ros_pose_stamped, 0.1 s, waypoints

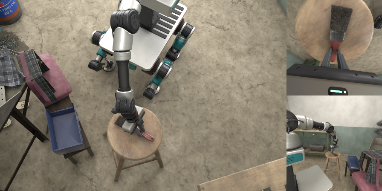R 629 313 148, 0 34 -94, -100 1 0, 23. Camera 1004 436 1525, -37 -14 -92, -48 88 6
pose: {position: {x: 0.6285, y: 0.3130, z: 0.1480}, orientation: {x: -0.693, y: 0.701, z: 0.121, w: 0.121}}
gripper: {position: 0.0228}

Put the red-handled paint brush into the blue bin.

pose: {position: {x: 0.6386, y: 0.2922, z: 0.1875}, orientation: {x: -0.692, y: 0.701, z: 0.121, w: 0.121}}
gripper: {position: 0.0000}
